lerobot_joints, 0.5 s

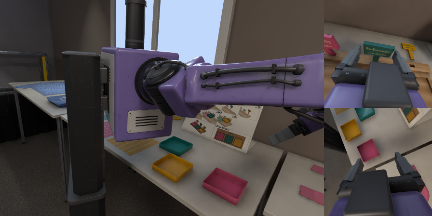R joints 128 70 45 98 -12 -88 -61, 470 -278 246, -11 63 -77, 99 17 0, 94. L joints 112 145 46 110 -35 3 -84, 322 656 96, 85 40 -34, 43 -90 0, 94. Torso joints 786. Base. Camera -112 -601 473, 40 87 -29, 92 -40 8
{"right_j1.pos": 128.4, "right_j2.pos": 69.7, "right_j3.pos": 44.8, "right_j4.pos": 98.5, "right_j5.pos": -12.3, "right_j6.pos": -88.0, "right_j7.pos": -60.9, "right_grip.pos": 100, "left_j1.pos": 112.2, "left_j2.pos": 144.8, "left_j3.pos": 46.4, "left_j4.pos": 109.9, "left_j5.pos": -35.4, "left_j6.pos": 2.9, "left_j7.pos": -84.1, "left_grip.pos": 100, "t1.pos": 785.9, "forward.pos": 0.0, "left.pos": 0.0, "turn_left.pos": 0.0}

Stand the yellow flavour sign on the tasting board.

{"right_j1.pos": 128.4, "right_j2.pos": 69.7, "right_j3.pos": 44.7, "right_j4.pos": 98.5, "right_j5.pos": -12.3, "right_j6.pos": -88.1, "right_j7.pos": -60.9, "right_grip.pos": 100, "left_j1.pos": 109.5, "left_j2.pos": 147.0, "left_j3.pos": 48.2, "left_j4.pos": 112.7, "left_j5.pos": -35.2, "left_j6.pos": 2.5, "left_j7.pos": -83.9, "left_grip.pos": 100, "t1.pos": 785.9, "forward.pos": 0.0, "left.pos": 0.0, "turn_left.pos": 0.0}
